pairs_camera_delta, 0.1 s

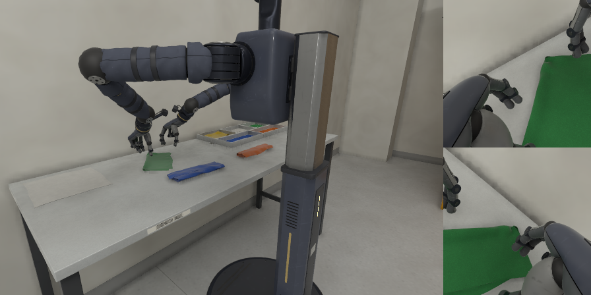R -265 -23 1244, -10 99 10, -89 -13 43, 58, tips 15 10 124, 24 83 126, 7 83 125, -10 40 66, -21 39 59. L -344 18 1122, 11 90 42, 75 20 -63, 59, tips 15 -10 124, 23 -83 125, 6 -83 125, -10 -40 66, -21 -39 59. Base. Camera 1211, 0 -96 -29

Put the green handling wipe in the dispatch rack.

R: position x=+4 y=+4 z=-6 rotation rx=-1.1 ry=+5.7 rz=+1.9 grip=-1 thumb thumb_x=+0 thumb_y=+0 thumb_z=+0 index index_x=+0 index_y=+0 index_z=+0 middle middle_x=+0 middle_y=+0 middle_z=+0 ring ring_x=+0 ring_y=+0 ring_z=+0 little little_x=+1 little_y=+0 little_z=+0 | L: position x=-11 y=-3 z=+8 rotation rx=+1.0 ry=+7.3 rz=+0.1 grip=+1 thumb thumb_x=+0 thumb_y=+0 thumb_z=+0 index index_x=+0 index_y=+0 index_z=+0 ring ring_x=+0 ring_y=+0 ring_z=+0 little little_x=+0 little_y=+0 little_z=+0 | base forward=+0 left=+0 turn_left=+0.0
